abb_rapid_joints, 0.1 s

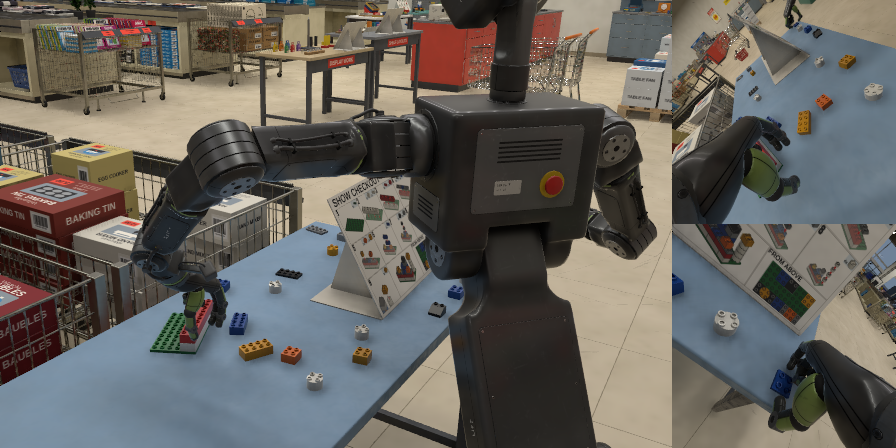R joints 14 36 -18 84 62 -59 -42, 474 -269 0, 0 0 -100, 70 72 0, 27, tips 16 18 106, 16 76 108, 6 44 75, -10 40 67, -22 39 60. L joints 73 120 -118 100 144 -45 -106, 151 522 103, 0 0 -100, -71 71 0, 47, tips 15 -16 124, 24 -77 126, 6 -78 125, -10 -40 66, -21 -39 59. Torso joints 468. Base. Camera -1021 627 748, 89 -28 -35, -29 -96 2
T_ROB_R: MoveAbsJ [14.2,35.9,-18.2,84.0,61.9,-58.8,-41.8], vmax, fine, tool0;
T_ROB_R: g_MoveTo 26.8;
T_ROB_R: Set_thumb [16.2,18.1,106.4];
T_ROB_R: Set_index [16.3,75.8,107.5];
T_ROB_R: Set_middle [6.3,44.0,74.6];
T_ROB_R: Set_ring [-10.0,39.8,66.6];
T_ROB_R: Set_little [-21.7,38.8,59.6];
T_ROB_L: MoveAbsJ [73.1,120.1,-117.9,99.9,144.4,-44.9,-106.1], vmax, fine, tool0;
T_ROB_L: g_MoveTo 46.5;
T_ROB_L: Set_thumb [14.9,-15.9,124.2];
T_ROB_L: Set_index [24.1,-77.2,125.6];
T_ROB_L: Set_middle [6.2,-77.6,125.1];
T_ROB_L: Set_ring [-9.9,-39.8,65.8];
T_ROB_L: Set_little [-21.3,-38.9,59.4];
Set_torso [468.5];
Set_base [0.0,0.0,0.0];

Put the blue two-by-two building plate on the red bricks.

T_ROB_R: MoveAbsJ [14.1,35.6,-18.3,83.2,62.0,-58.2,-42.6], vmax, fine, tool0;
T_ROB_R: g_MoveTo 27.0;
T_ROB_R: Set_thumb [16.5,17.8,106.9];
T_ROB_R: Set_index [15.8,75.5,107.1];
T_ROB_R: Set_middle [6.4,44.0,74.6];
T_ROB_R: Set_ring [-10.5,39.7,67.1];
T_ROB_R: Set_little [-21.3,38.9,60.3];
T_ROB_L: Set_thumb [14.9,-15.5,124.3];
T_ROB_L: Set_middle [6.1,-78.2,125.2];
T_ROB_L: Set_little [-20.6,-39.0,58.9];
Set_base [0.1,0.0,0.0];
